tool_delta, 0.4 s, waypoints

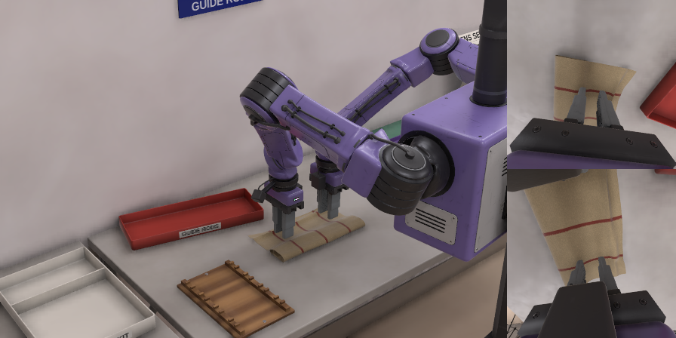R 169 978 1641, 0 100 0, -59 0 81, 27. L 54 979 1555, 0 100 0, -59 0 81, 23. Base. Camera 1815, -1 46 89, 100 2 0

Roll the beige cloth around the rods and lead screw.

R500486511500500500503 L501486511500500500504 B500500500
